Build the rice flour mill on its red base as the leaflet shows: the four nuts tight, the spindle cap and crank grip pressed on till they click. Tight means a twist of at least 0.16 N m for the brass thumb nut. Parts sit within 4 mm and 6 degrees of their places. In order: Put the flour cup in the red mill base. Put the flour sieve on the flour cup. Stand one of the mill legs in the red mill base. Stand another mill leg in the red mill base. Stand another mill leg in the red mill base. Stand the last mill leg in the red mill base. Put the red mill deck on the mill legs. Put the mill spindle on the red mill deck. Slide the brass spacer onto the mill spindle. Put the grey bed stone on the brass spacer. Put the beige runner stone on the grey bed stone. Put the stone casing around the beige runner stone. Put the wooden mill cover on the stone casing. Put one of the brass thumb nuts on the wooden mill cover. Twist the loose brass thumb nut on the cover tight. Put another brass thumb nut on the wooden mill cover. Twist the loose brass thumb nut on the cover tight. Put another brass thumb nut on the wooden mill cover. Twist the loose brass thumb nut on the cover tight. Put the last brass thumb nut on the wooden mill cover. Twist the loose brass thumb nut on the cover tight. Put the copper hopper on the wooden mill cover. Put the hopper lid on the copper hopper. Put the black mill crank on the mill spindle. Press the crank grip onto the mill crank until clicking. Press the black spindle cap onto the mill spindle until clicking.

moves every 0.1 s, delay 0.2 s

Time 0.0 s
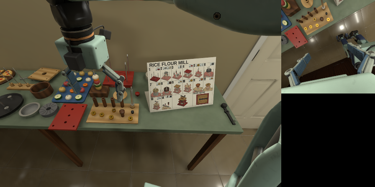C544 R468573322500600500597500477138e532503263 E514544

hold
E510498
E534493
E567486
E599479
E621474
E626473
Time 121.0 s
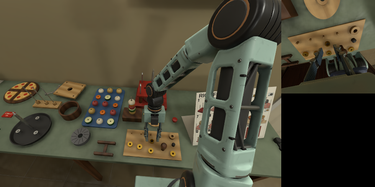C546 R517660325499595470600500497044e548520310 E504546

R501508502
R501515503
R501517502499500499500
R500515501
R500508500
R500502500
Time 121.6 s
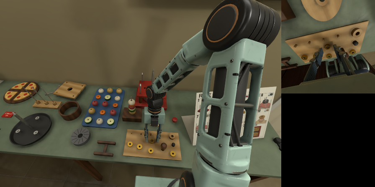C546 R518665326499595469600500497044e547524314 E504546

hold
R500501499500500500467
hold
hold
hold
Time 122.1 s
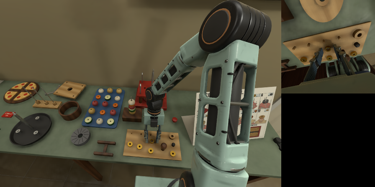C546 R518668326499595469600500497043e547525316 E504546

hold
hold
R500498500
R500491500
R500483500
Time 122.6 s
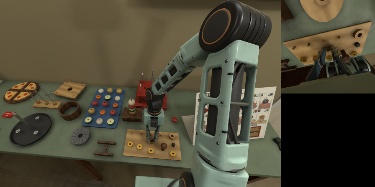C546 R518668326499595469600500497021e547525316 E504546

R500480500
R500482500
R500489500
R500497500500500500500
hold
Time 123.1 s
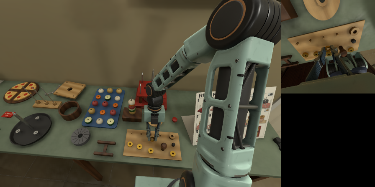C546 R518660326500595469600499497021e547520310 E504546

hold
R500490504500504500500
R501478509500509500500
R501465514500515500500
R501456518500519500500
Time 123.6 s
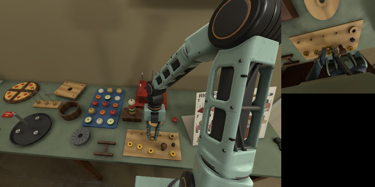C546 R518657326499595469600499495021e547519308 E504546

R501446522500523500500
R501442525499526501500e501485469
R502440528499528501500e500488474
R502441530499528500500e498491479
R501443533499528500500
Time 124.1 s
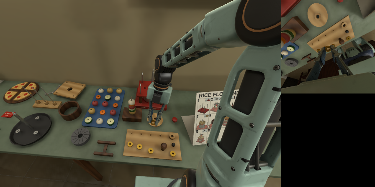C546 R518632337487595473591500458021e548509292 E504546

R502446536499529500500
R503454540500529500500
R503464543500527501500
R503479547500524501500
R504493551500522500500
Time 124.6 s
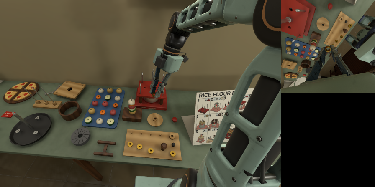C546 R519601355475595483556500417021e547507285 E504546

R504501558500523500500
R504502562501524500500
R504502561501524500500
R503502554501521500500
R502502540502516499500
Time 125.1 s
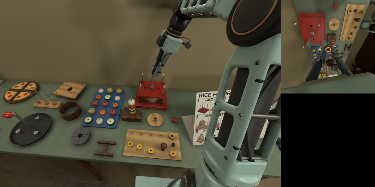C546 R521595384469595494515499401021e549515302 E504546

R502501526502510499500
R501500513501505500500
R500501504501502500500
hold
hold
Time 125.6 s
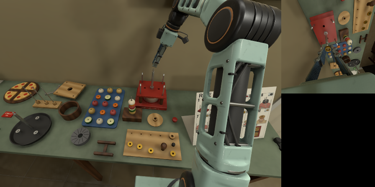C546 R523595402469595503490500400021e549524314 E504546

R499506500500500501500
R498512500501500502500e506500500
R498514499
R500513499
R500515499
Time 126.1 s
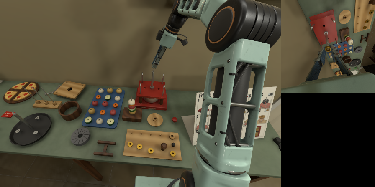C546 R522598403468595504490501401021e549523313 E504546

R500518500
R500526500
R500533500
R500537500
R500535500
